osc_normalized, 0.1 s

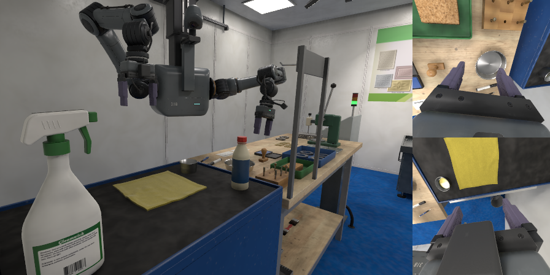R 479 -328 1234, 0 0 -100, 34 -94 0, 94. L 417 256 1091, 7 -18 -98, 19 -96 19, 72. Base. Camera 1230 -471 1254, -87 45 -18, 46 89 2

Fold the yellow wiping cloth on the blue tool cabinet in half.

[0.000, 0.000, 0.000, 0.000, 0.000, 0.000, -1.00, 0.000, -0.047, 0.006, 0.019, 0.021, 0.079, -0.54, 0.000, 0.000, 0.000]
